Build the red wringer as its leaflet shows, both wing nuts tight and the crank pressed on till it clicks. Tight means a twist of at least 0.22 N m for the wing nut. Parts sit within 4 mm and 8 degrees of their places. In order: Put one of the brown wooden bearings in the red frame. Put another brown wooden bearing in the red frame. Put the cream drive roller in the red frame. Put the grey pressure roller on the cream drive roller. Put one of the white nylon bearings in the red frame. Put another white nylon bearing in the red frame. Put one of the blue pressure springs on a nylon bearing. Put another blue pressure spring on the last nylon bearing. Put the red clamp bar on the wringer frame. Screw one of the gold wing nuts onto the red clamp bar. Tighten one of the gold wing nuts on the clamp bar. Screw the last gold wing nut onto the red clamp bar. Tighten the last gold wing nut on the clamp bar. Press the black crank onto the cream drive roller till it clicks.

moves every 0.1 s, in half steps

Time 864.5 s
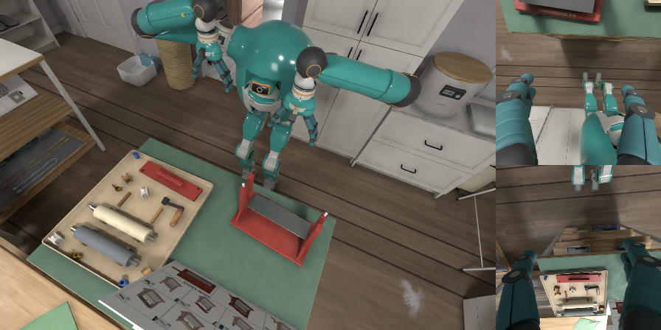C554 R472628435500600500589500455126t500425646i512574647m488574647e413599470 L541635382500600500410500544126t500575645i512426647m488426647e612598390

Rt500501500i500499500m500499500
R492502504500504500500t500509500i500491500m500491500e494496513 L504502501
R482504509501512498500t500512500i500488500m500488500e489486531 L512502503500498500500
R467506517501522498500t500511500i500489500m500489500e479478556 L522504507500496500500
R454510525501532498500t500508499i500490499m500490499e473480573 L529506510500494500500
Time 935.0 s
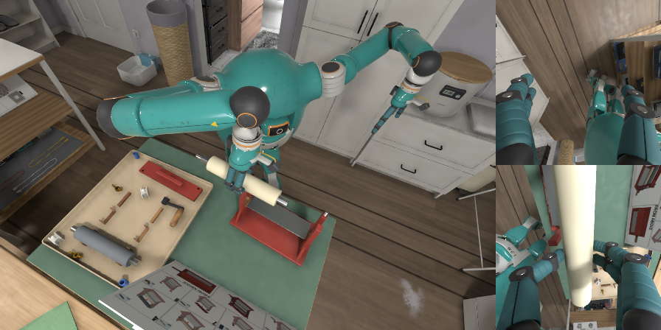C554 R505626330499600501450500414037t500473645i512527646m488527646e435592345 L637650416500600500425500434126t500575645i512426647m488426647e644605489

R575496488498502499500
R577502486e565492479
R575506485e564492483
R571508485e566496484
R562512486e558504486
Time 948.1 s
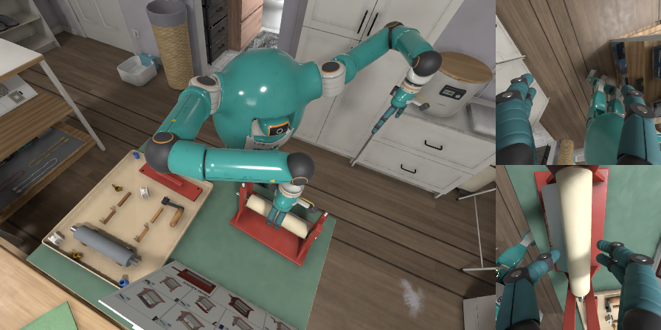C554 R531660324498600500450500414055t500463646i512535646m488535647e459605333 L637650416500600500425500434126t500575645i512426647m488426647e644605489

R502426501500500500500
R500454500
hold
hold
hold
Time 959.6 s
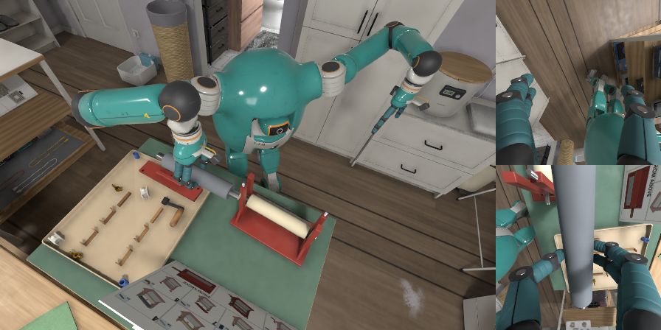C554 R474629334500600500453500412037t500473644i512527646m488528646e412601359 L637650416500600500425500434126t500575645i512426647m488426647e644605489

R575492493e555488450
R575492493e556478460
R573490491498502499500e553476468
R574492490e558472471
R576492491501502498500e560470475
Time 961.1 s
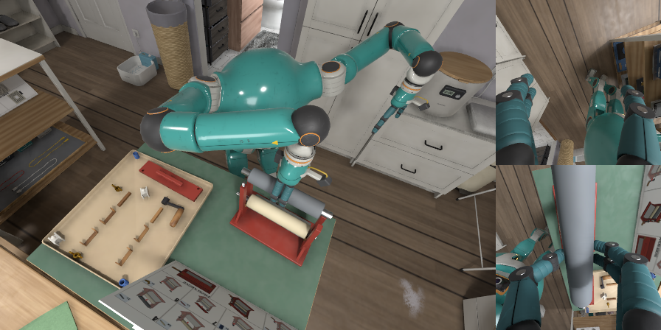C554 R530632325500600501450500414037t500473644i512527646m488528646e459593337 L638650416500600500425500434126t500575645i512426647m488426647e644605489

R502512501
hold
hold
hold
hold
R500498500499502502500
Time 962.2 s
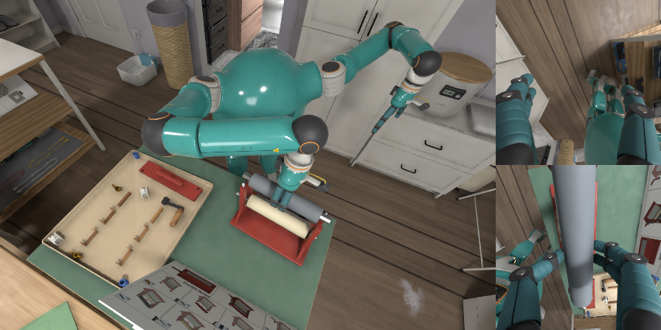C554 R531637324500600500449500414037t500473644i512527646m488528646e459595336 L637650416500600500425500434126t500575645i512426647m488426647e644605489

R500508500
R499508502
R499506502
R500502500
hold
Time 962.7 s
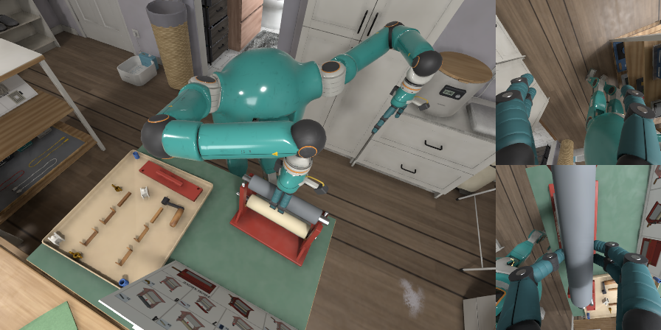C554 R531639324500600500449500414037t500473644i512527646m488528646e459596336 L637650416500600500425500434126t500575645i512426647m488426647e644605489

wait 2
R499498502
Rt500527490
R499500502
R499504502
R500506500501500498500
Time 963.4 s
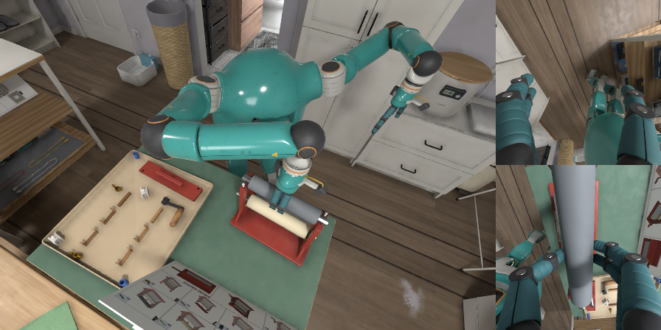C554 R531640325500600500449500414038t500473645i512527646m488527646e459597336 L637650416500600500425500434126t500575645i512426647m488426647e644605489

R500504500
R502504501
R501504503
R499506502
R500504500
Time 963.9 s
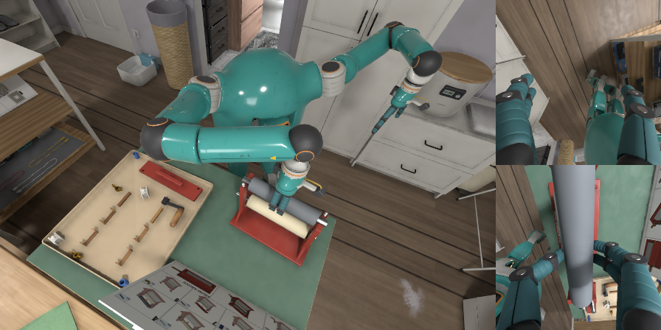C554 R531643325500600500449501414037t500473645i512527646m488527646e458598335 L638650416500600500425500434126t500575645i512426647m488426647e644605489

R500504500
R500504500
R500506500
R500506500
R499506502
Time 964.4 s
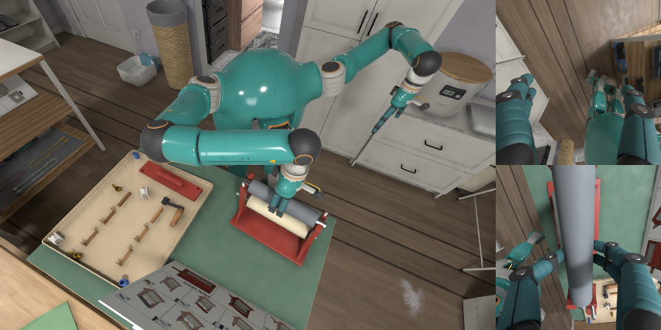C554 R531645324500600500449500414038t500473645i512527646m488527646e458599335 L637650416500600500425500434126t500575645i512426647m488426647e644605489

R501504503
R502504501
R500504500
R500504500
R500504500
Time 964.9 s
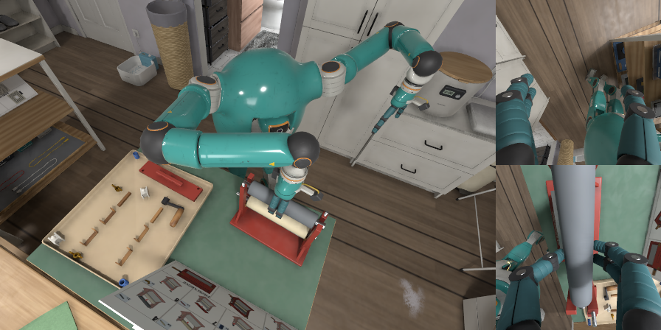C554 R531648325500600500449501414038t500473645i512527646m488527646e458600335 L637650416500600500425500434126t500575645i512426647m488426647e644605489

R499506502e502496501
R499506502
R500504500
R500506500
R502506501
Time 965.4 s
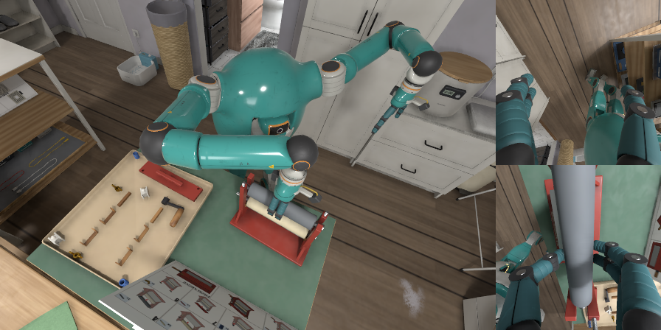C554 R531650325500600500449501414038t500473645i512527646m488527646e457601334 L637650416500600500425500434126t500575645i512426647m488426647e644605489

R499506502
R499506502
R500504500
R500504500
R500504500
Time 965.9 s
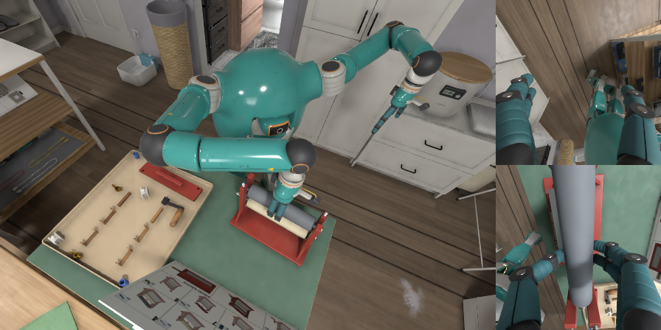C554 R531653325500600500449500414038t500473645i512527646m488527646e457602334 L637650416500600500425500434126t500575645i512426647m488426647e644605489

R500504500
R502504501
R502506501
R500506500
R499506502
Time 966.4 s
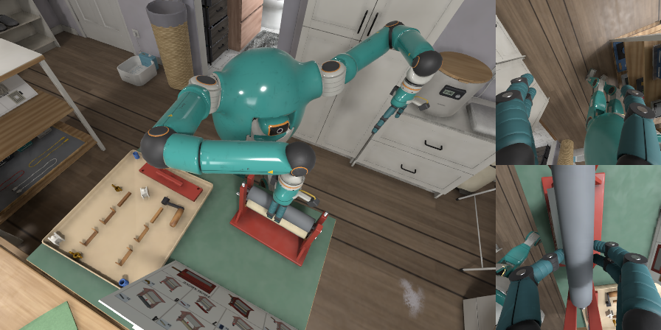C554 R531655325500600500449501414038t500473645i512527646m488527646e457603334 L637650416500600500425500434126t500575645i512426647m488426647e644605489

R499504502
R499504502t500527490i500475491m500476491
R502502501
R502502501
R502502501
R500496500
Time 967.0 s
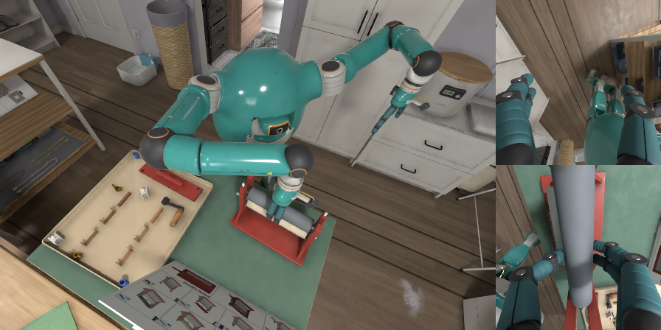C554 R531657325500600500449500414037t500472645i512527646m488527646e457604334 L637650416500600500425500434126t500575645i512426647m488426647e644605489

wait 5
R502496501
R503496499
hold
hold
hold
R502500501t500514496i500487496m500488496
Rt500501500i500499500m500499500
Rt500498500i500501500m500501500
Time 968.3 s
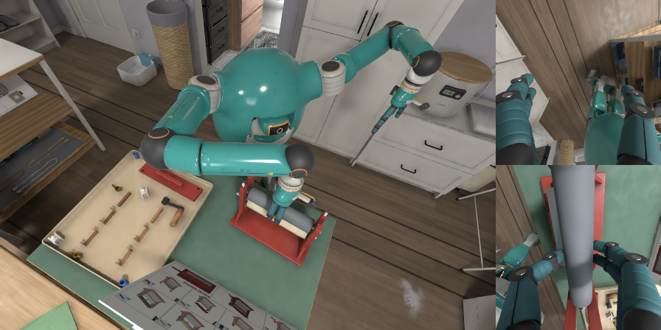C554 R531657325500600500449500414039t500472645i512528646m488528646e457604333 L637650416500600500425500434126t500575645i512426647m488426647e644605489

Rt500497500i500502500m500502500
Rt500497500i500503500m500503500
Rt500495500i500505500m500505500
hold
hold
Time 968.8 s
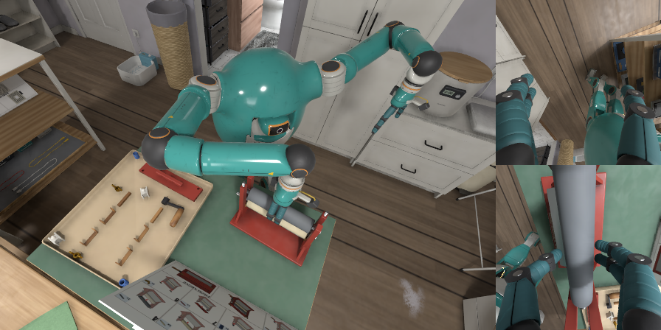C554 R531657325500600500449501414050t500466645i512533647m488533646e457604333 L637650416500600500425500434126t500575645i512426647m488426647e644605489

hold
hold
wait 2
R498472499
R498442499
R499430502
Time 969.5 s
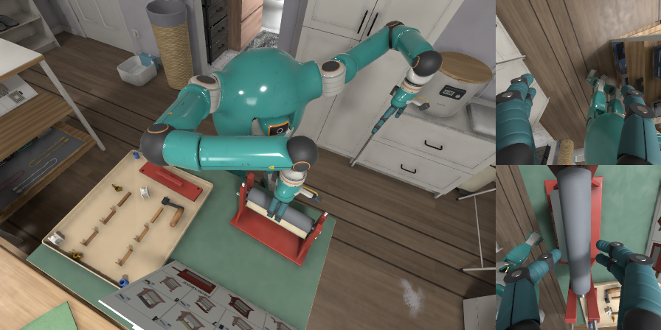C554 R531649325501600500449500414052t500465645i512534647m488534646e457601334 L637650416500600500425500434126t500575645i512426647m488426647e644605489

R501438503
R502462501
hold
hold
R495482497t500504500i500496500m500496500
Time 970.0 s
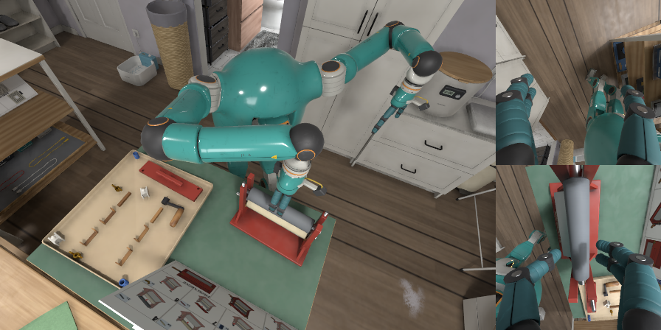C554 R531642325500600500449501414052t500465645i512534647m488534646e459598335 L637650416500600500425500434126t500575645i512426647m488426647e644605489

R488462497t500505500i500495500m500495500
R473450497i500495500
R457448495t500504500i500495500m500495500
R442458497t500504500i500495500m500495500
R430472501t500502500i500498500m500498500e442490519
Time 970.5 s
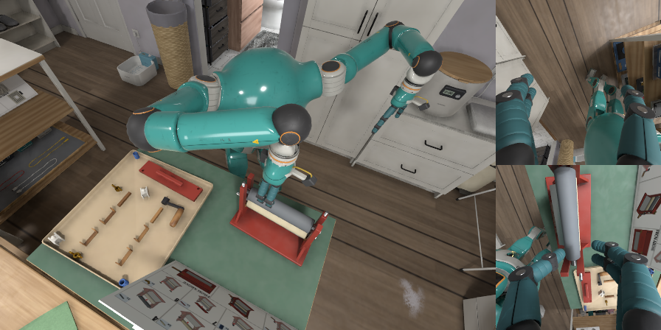C554 R520630324501600500449501414038t500472645i512527647m488527646e452594338 L638650416500600500425500434126t500575645i512426647m488426647e644605489

R421484502t500511497i500491498m500492498e431494524
R414490502t500503500i500497500m500498500e430500525
R412498501t500510497i500492498m500492498e425508529
R415504498t500496502i500503501m500502501e428510531
R414510495e432514534
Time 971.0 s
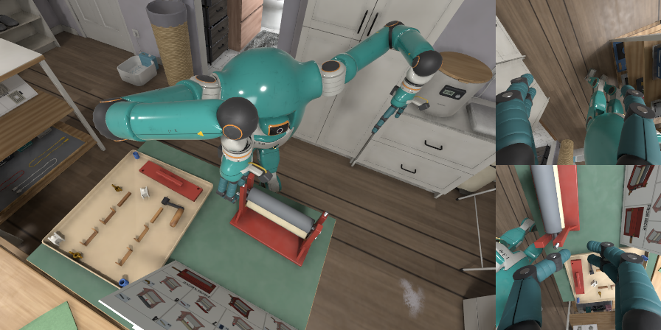C554 R496628324501600500449500414027t500478644i512522646m488522646e432594346 L637650416500600500425500434126t500575645i512426647m488426647e644605489

R413514492e434514537
R416520492
R418520493
R416522492
R416522489
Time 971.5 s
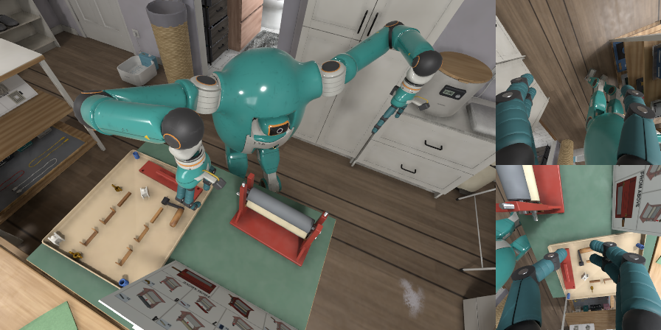C554 R473634321501600500449501414034t500474646i512525647m488525646e414599357 L637650416500600500425500434126t500575645i512426647m488426647e644605489

R415522491
R416522492
R415524491
R415524491
R415522491
